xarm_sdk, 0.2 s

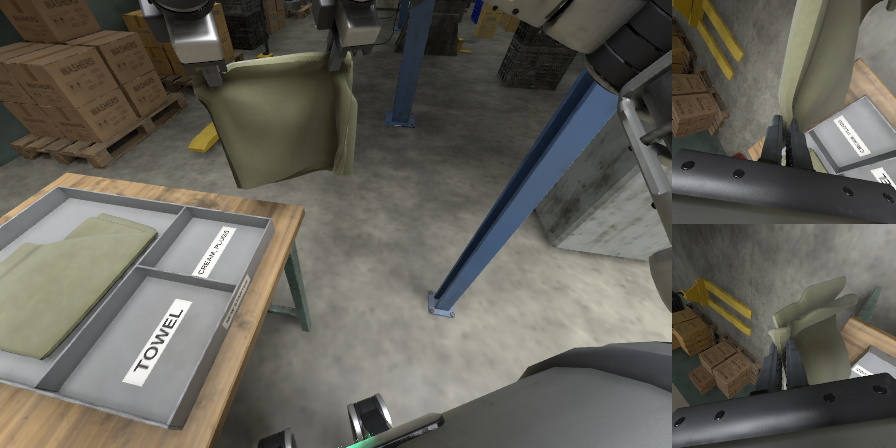R 589 -165 330, 60 4 -80, -79 -5 -61, 7. L 576 31 331, 60 4 -80, -80 -4 -60, 6. Base. Head -17 49. Camera 115 -23 467, 63 -20 -75, -30 -95 0
right.set_servo_cartesian([589.2, -164.9, 329.8, -142.7, 0.1, -86.5])
right.set_gripper_position(53)
left.set_servo_cartesian([575.6, 30.6, 330.5, -142.9, 0.4, -86.4])
left.set_gripper_position(50)
base.move(0.0, 0.0, 0.0)
head.move(-17.3, 48.7)

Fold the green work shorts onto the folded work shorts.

right.set_servo_cartesian([588.7, -166.4, 329.8, -142.6, 0.1, -86.4])
left.set_servo_cartesian([575.0, 29.4, 331.3, -142.8, 0.6, -86.4])
left.set_gripper_position(53)
base.move(-10.1, -0.6, 4.2)
